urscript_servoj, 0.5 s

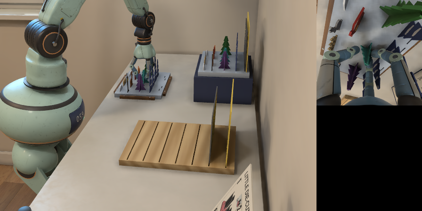R joints -49 30 118 -12 27 57, 261 327 50, -1 0 -100, 100 3 -1, 24, tips 0 -33 146, 12 7 144, -11 6 144. Torso joints 282. Base. Camera 629 -1348 712, -17 89 -43, 98 17 -3
servoj([-0.8542, 0.5233, 2.0669, -0.2053, 0.4792, 1.0022])
rq_move(212)
set_thumb([0.000, -0.033, 0.146])
set_index([0.012, 0.007, 0.144])
set_middle([-0.011, 0.006, 0.144])
set_torso([0.282])
set_base([0.000, 0.000, 0.0000])

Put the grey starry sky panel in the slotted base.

rq_move(197)
set_index([0.017, 0.010, 0.147])
set_middle([-0.018, 0.010, 0.147])
set_base([0.000, 0.000, 0.0001])
